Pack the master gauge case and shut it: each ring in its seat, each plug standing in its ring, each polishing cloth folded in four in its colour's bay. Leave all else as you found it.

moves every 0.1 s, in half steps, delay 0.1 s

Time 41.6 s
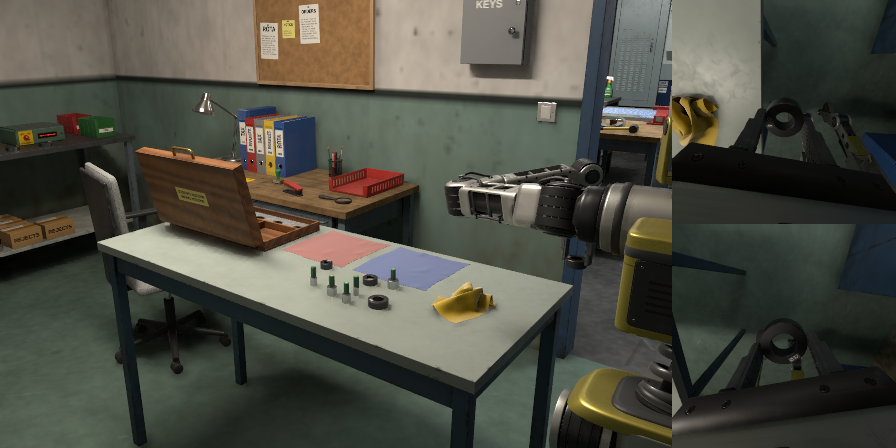C517 R714633564500600500595500470060e749561503 L649630590500600500568500426048e577587583

B539500496
B546500495
B551500495
B556500495
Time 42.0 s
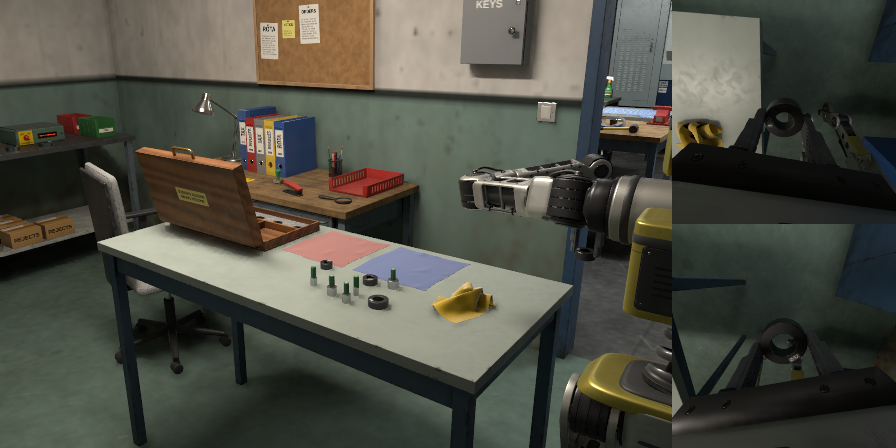C517 R727633580500600500595500468060e763561520 L663630607500600500567500425048e592587602

B561499494
B565499494
B567500493
B568500493
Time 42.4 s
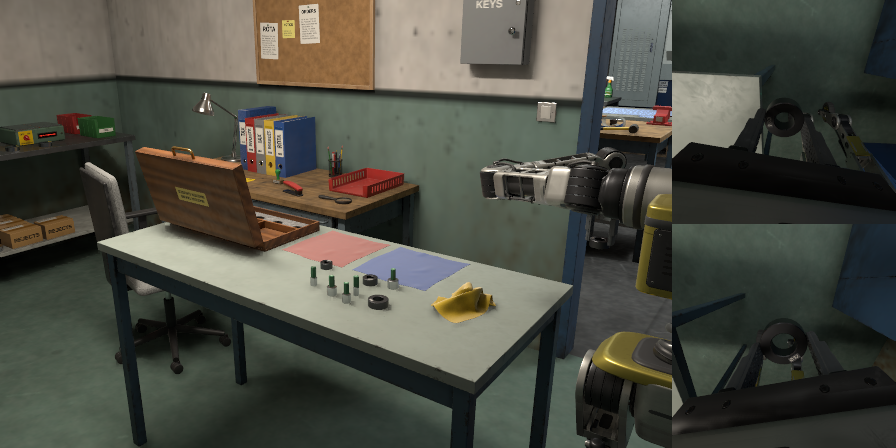C517 R746633602500600500594500467060e780561540 L682630629500600500565500424048e611587626

B569499493
B570499493
B569500493
B567500494
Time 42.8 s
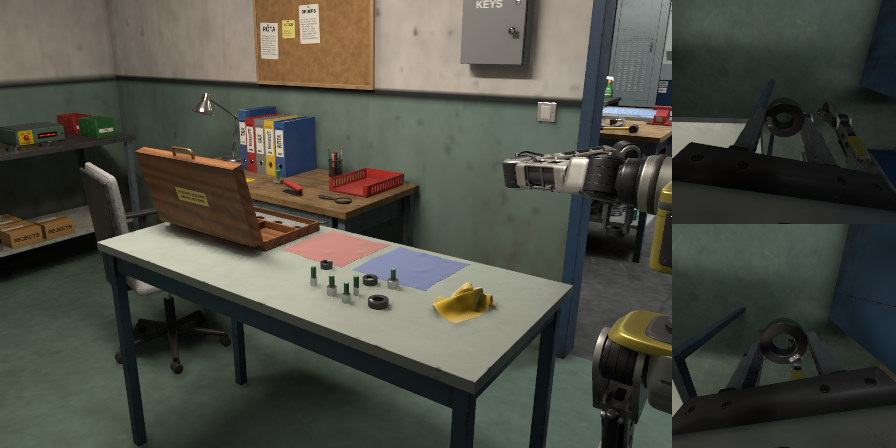C517 R767633624500600500593500465060e800561562 L704630653500600500563500423048e633587652

B564500494
B560499494
B556499494
B551500495
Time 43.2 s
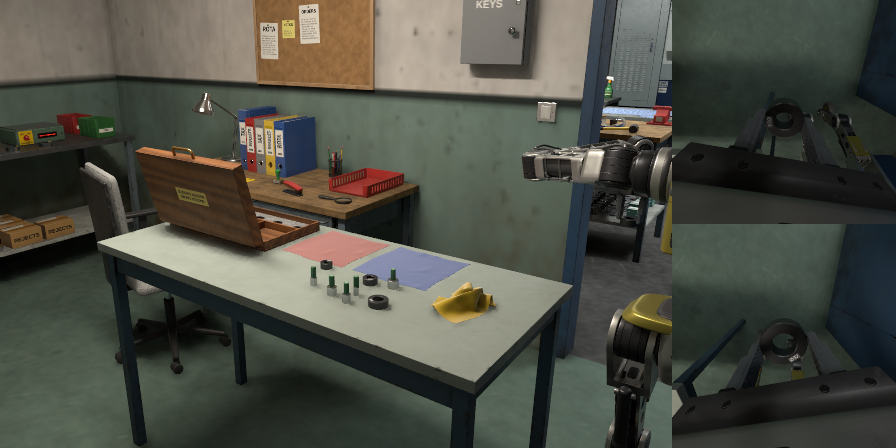C517 R786633644500600500593500463060e818561581 L723630674500600500562500422048e652587673

B544500496
B538500496
B531500497
B524500498
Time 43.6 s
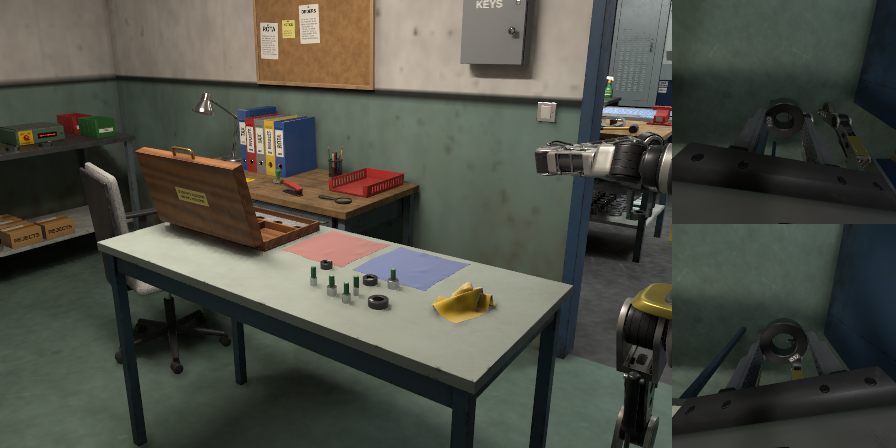C517 R798633656500600500592500462060e829561593 L736630687500600500561500421048e664587687

B516500498
B508500499
B503500502
B504500507
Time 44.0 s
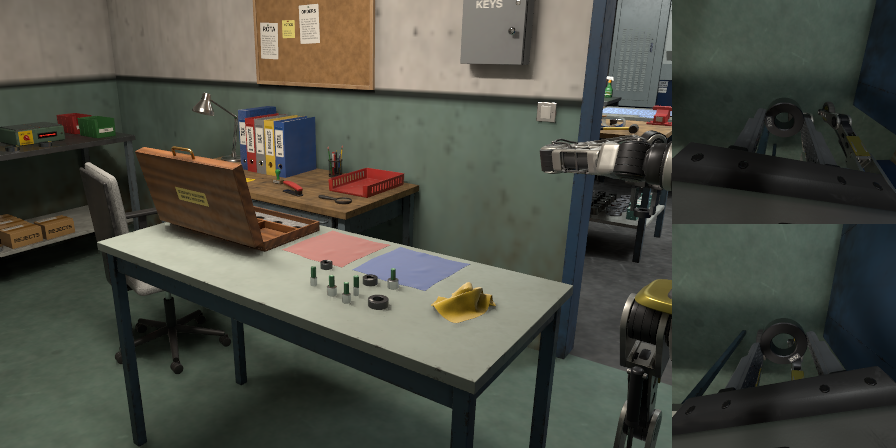C517 R801633659500600500592500462060e832561596 L739630690500600500561500421048e667587691

B508500513
B513500520
B518501526
R499498502 B523501532
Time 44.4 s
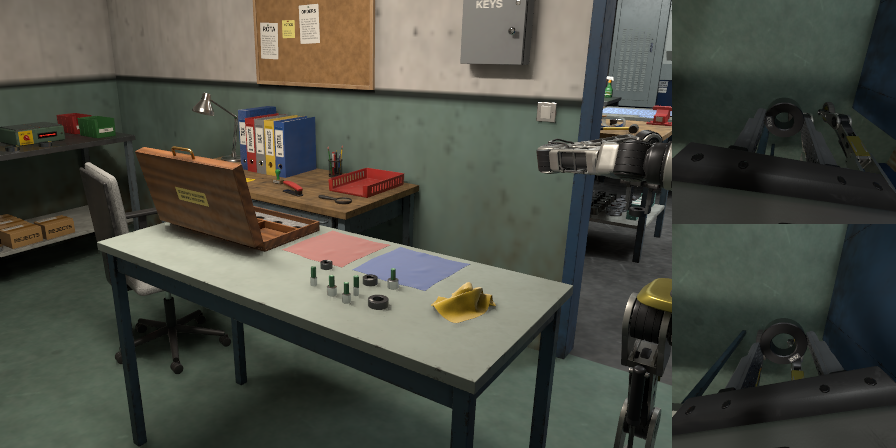C517 R799633668500600500594500467060e834561607 L735630695500600500565500424048e664587692

B527501538
L499500502 B530501545
B533501550
B537502555
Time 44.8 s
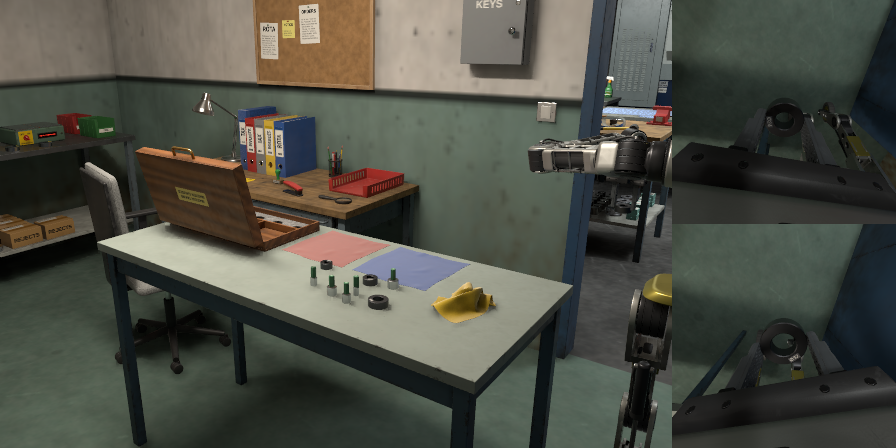C517 R794633687500600500598500480060e837561631 L727630706500600500575500434048e657587693

B540502560
B543503564
L498498499 B545503568
R497498500 B548503572
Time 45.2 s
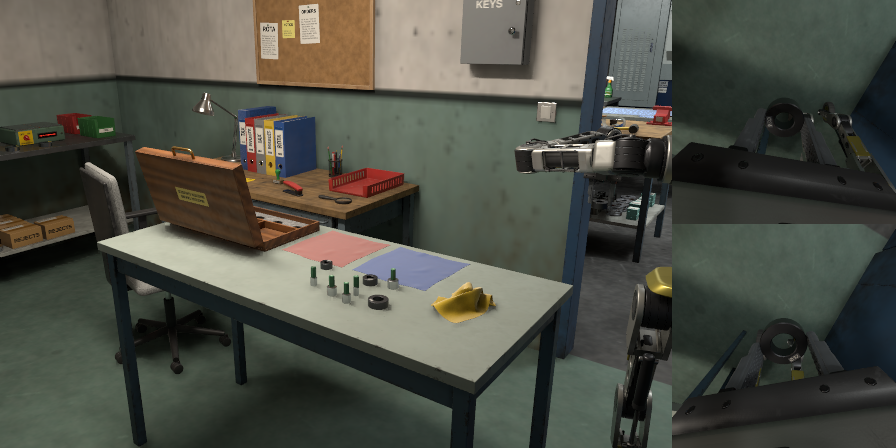C517 R782633714500600500600500499060e834561667 L712630719500600500586500450048e646587692

B550503575
B552504578
B553504580
B554504582
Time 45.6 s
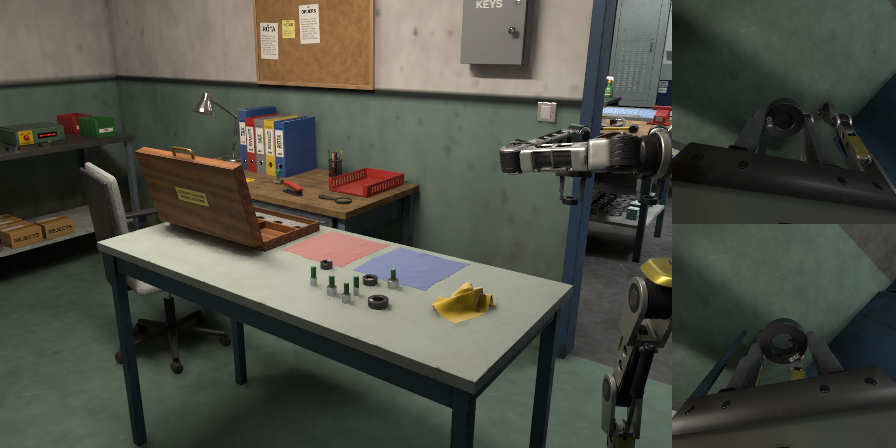C517 R764633739500600500598500520060e826561699 L695630729500600500595500469048e637587690

B555504583
B556504583
B556504583
B556505583
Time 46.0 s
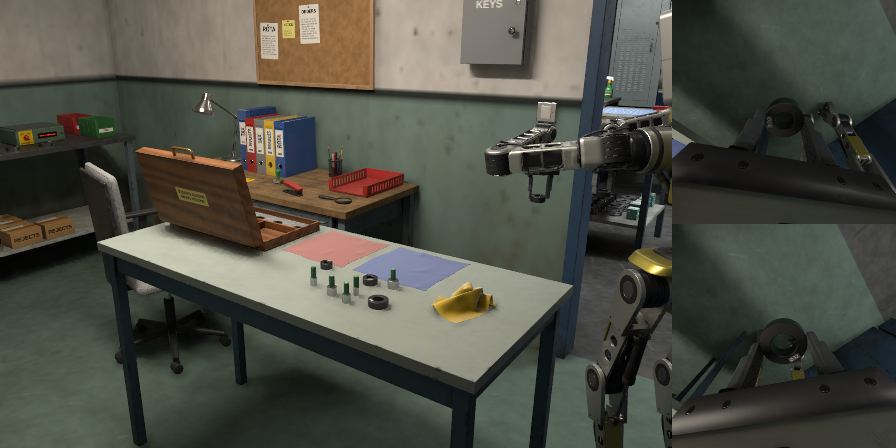C517 R735633763500600500590500544060e806561740 L670630737500600500600500494048e624587684

B555505583
B554504581
B552503579
B550503576
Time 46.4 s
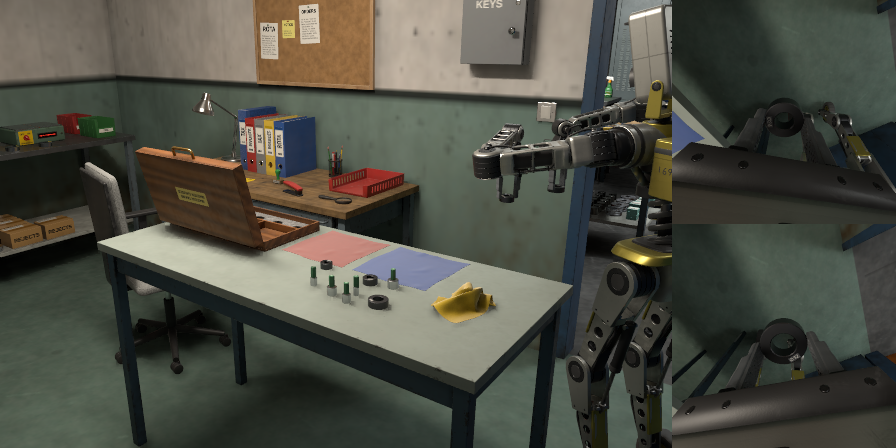C517 R696633781500600500574500567060e766561783 L642630738500600500598500522048e611587673

B549504573
B547503570
B544503566
B541502562
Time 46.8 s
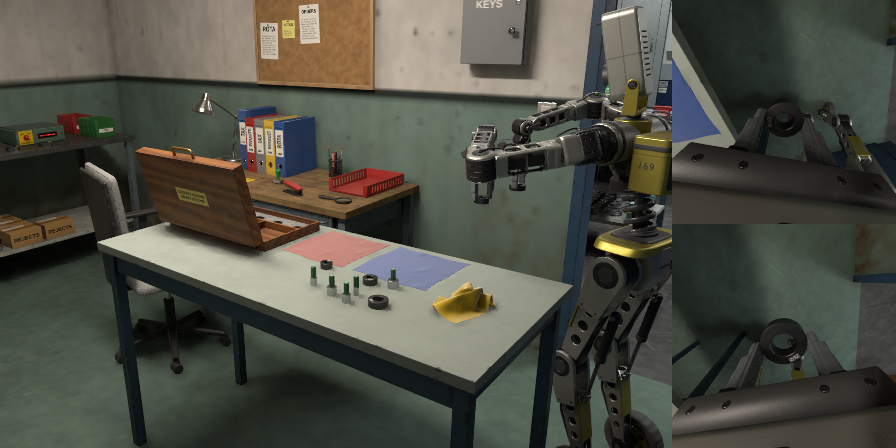C517 R664633787500600500557500582060e732561804 L621630733500600500591500542048e605587663

B538502558
B535502553
B531501547
R503496500 B528501541
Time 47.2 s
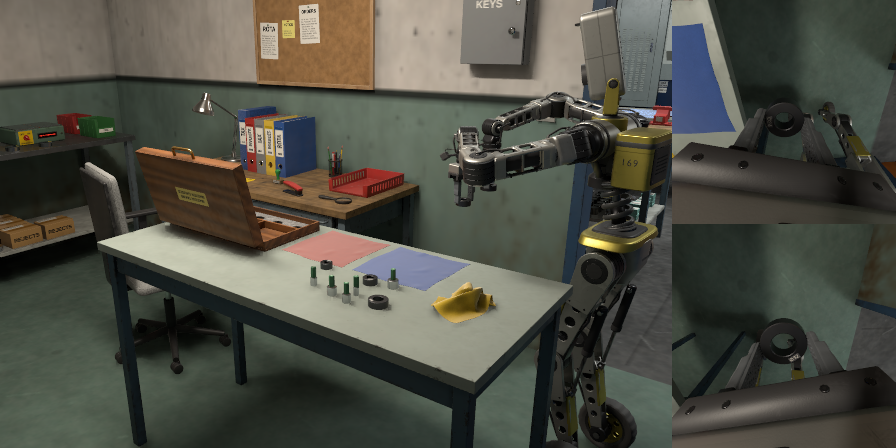C517 R639633787500600500543500590060e704561814 L606630726500600500582500557048e601587655

B524501535
L502498501 B519500529
R500498500 B515500523
B511500516
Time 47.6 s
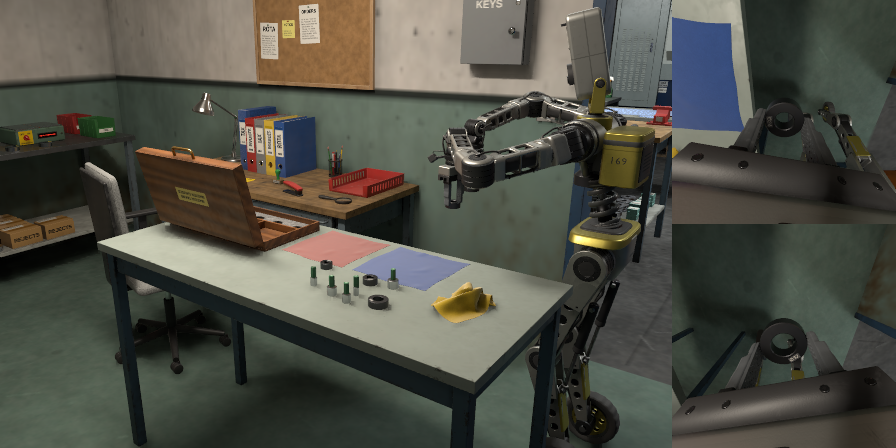C517 R626633785500600500535500594060e688561818 L598630721500600500577500564048e600587650

R502498501 B507500510
L500498500
hold
hold
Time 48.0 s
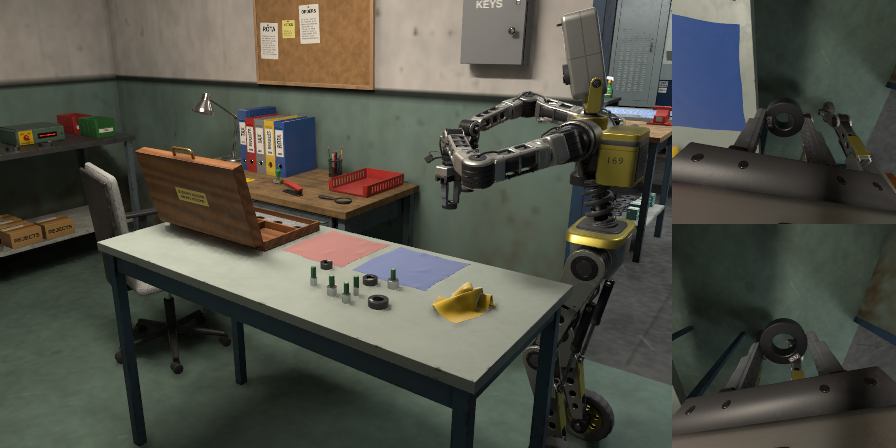C517 R624633785500600500533500594060e685561819 L596630721500600500576500565048e600587649

hold
hold
hold
B504500501
B510500503
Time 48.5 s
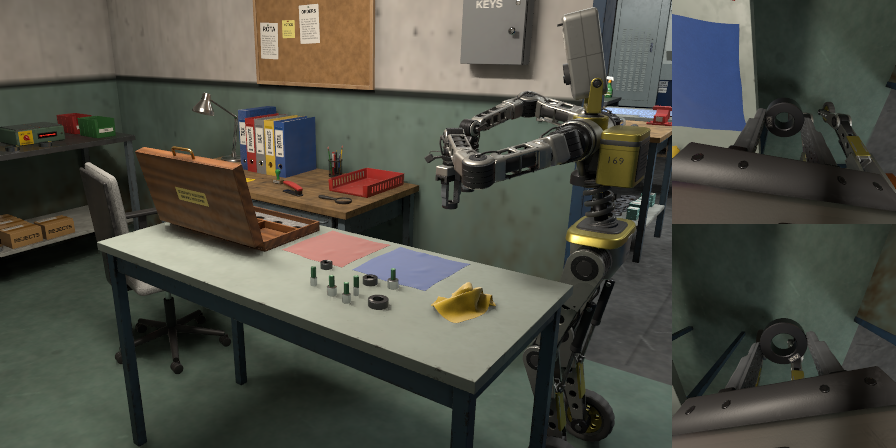C517 R624633785500600500533500594060e685561819 L596630721500600500576500565048e600587649

B517500505
B524500507
B530500508
B536500510
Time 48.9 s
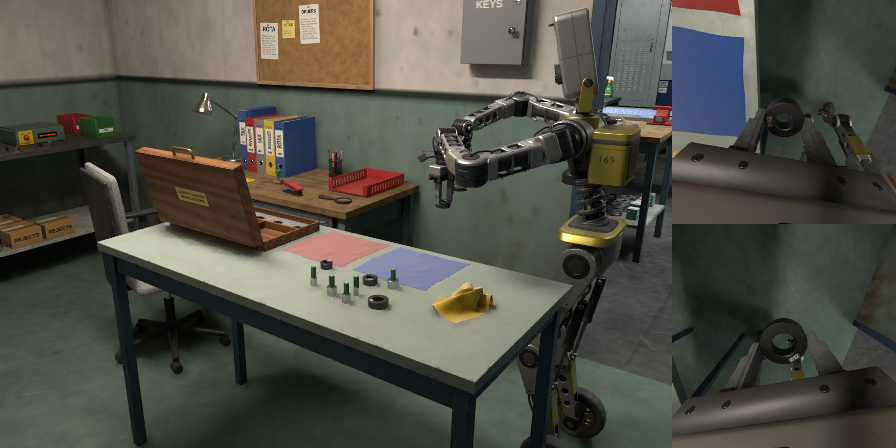C517 R616633788500600500531500595060e678561823 L590630724500600500575500567048e595587652

B541501512
B547501513
B552501515
B556501516
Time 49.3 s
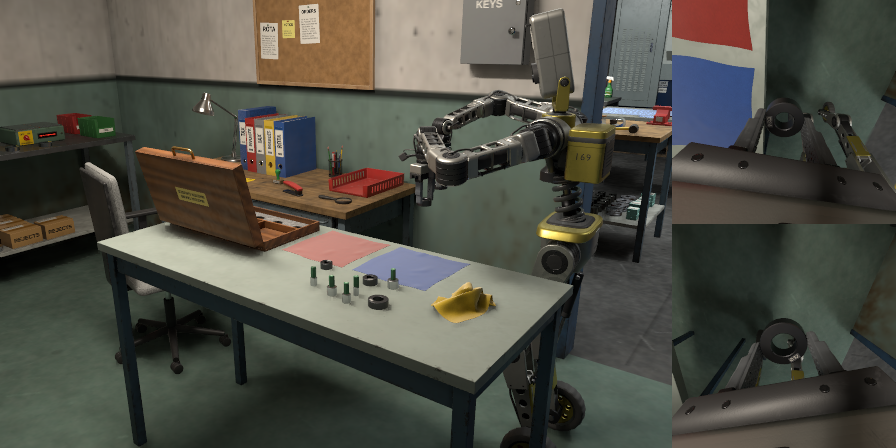C517 R595633797500600500527500596060e654561835 L571630731500600500572500570048e579587661

B560501517
B563501518
B566501519
B568501520
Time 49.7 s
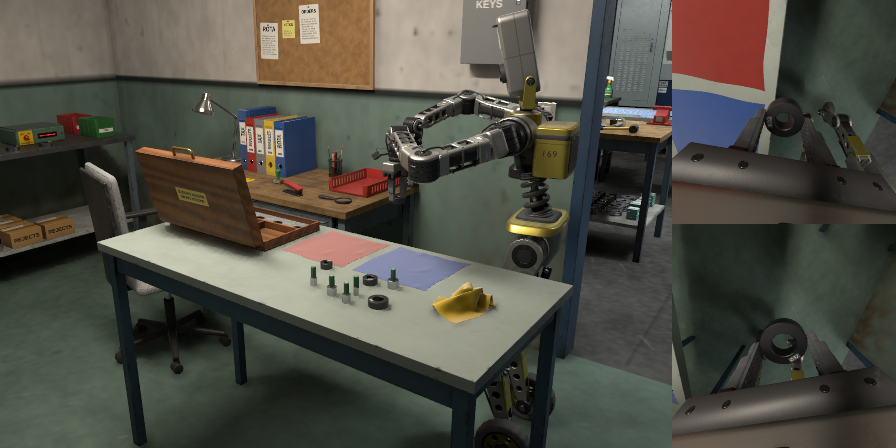C517 R568633807500600500522500598060e625561848 L548630740500600500568500574048e560587670

B570501520
B571501520
B572501520
B572502521
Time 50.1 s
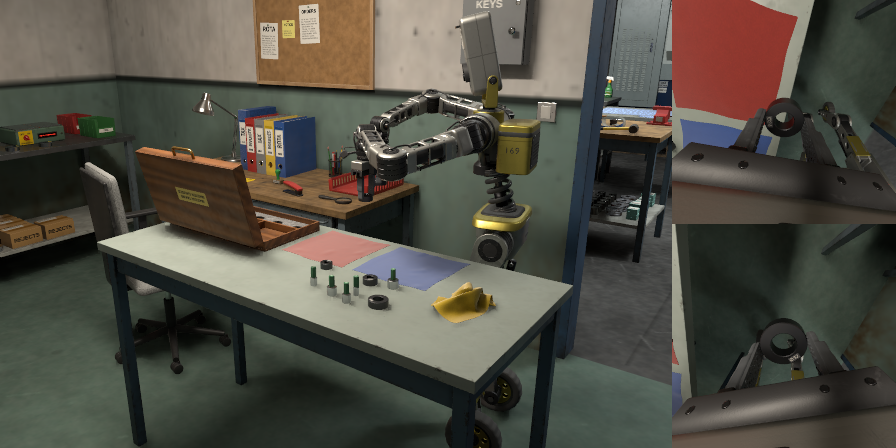C517 R537633816500600500516500599060e591561861 L521630748500600500563500578048e537587679

B571502521
B569501520
L501498498 B567501519
B564501518
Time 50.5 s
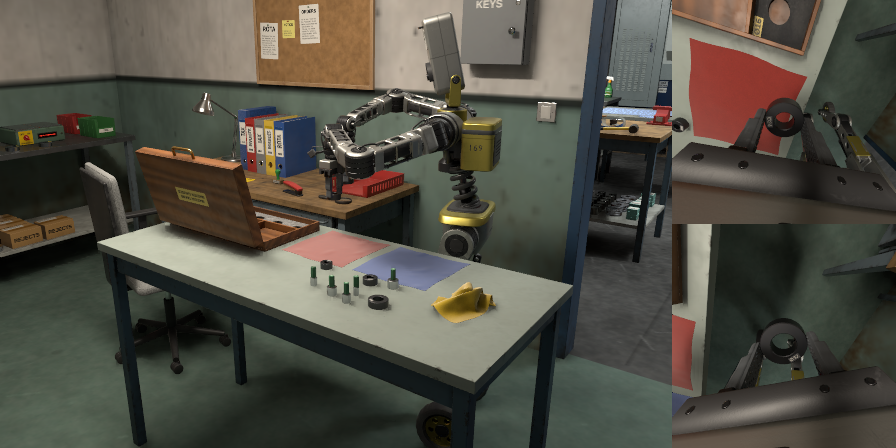C517 R506633823500600500510500600060e557561871 L494630754500600500558500582048e515587686

B561501517
B558501516
L502498501 B553501515
B548500514
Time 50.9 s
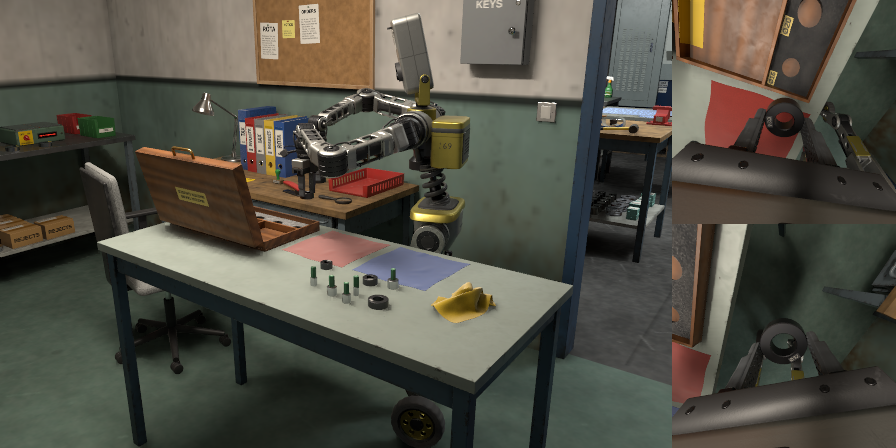C517 R479633828500600500505500600060e528561878 L472630758500600500554500584048e496587691

B543500513
B538500511
B532501509
B526501507
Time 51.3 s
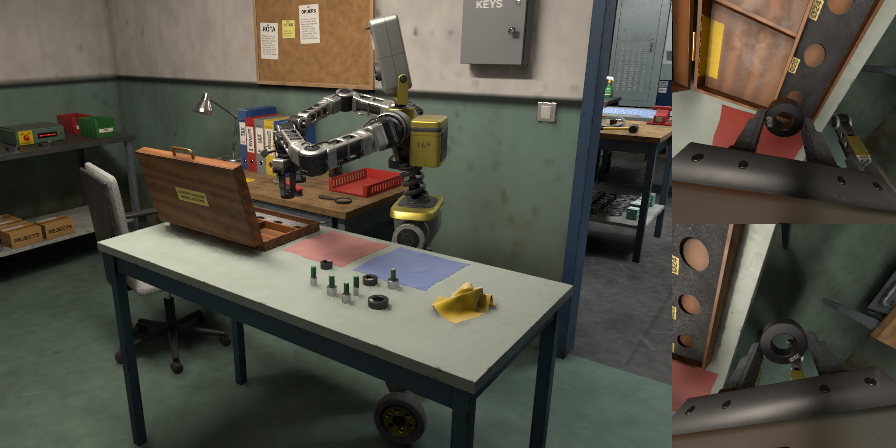C517 R462633830500600500501500600060e509561882 L457630760500600500551500586048e483587694

B519500505
B512500504
B506500502
hold
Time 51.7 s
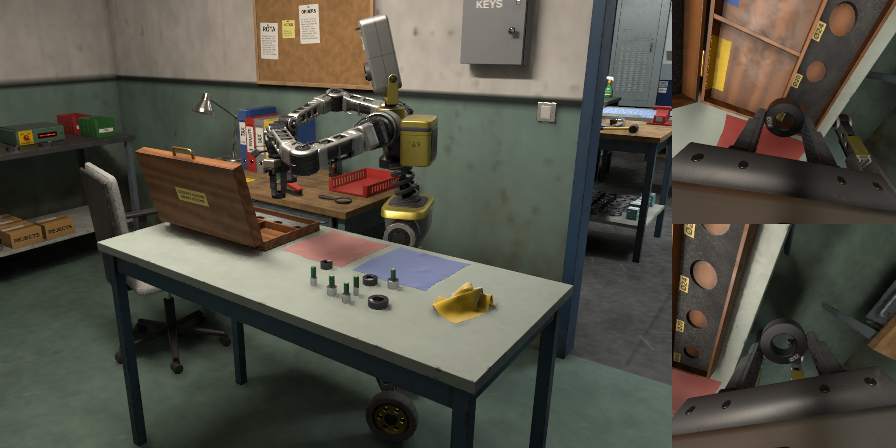C517 R456633830500600500500500600060e503561883 L451630761500600500550500587048e479587695

hold
hold
hold
R512498510500502500500 L494500510500496500500
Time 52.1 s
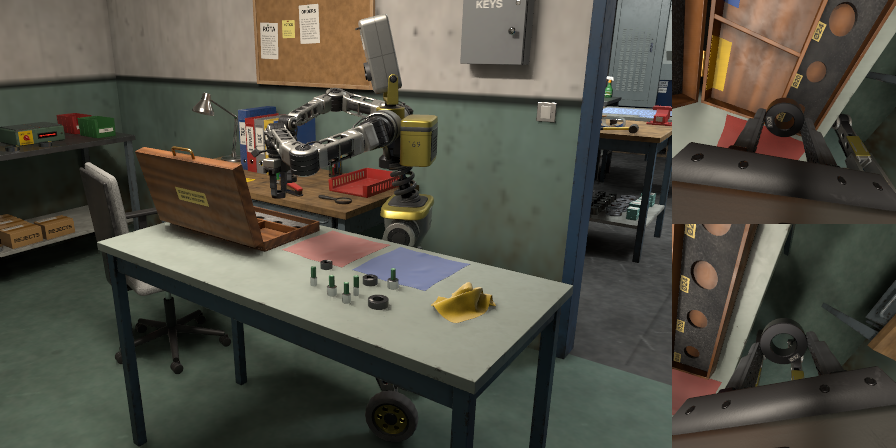C517 R456633830500600500500500600060e502561883 L451630761500600500550500587048e478587695

R527498524 L485502524500494500500
R535498539500504500500 L478504534500492500500
R542498547500506500500 L474506539500488500500
R545498549500506500500 L473506543500486500500
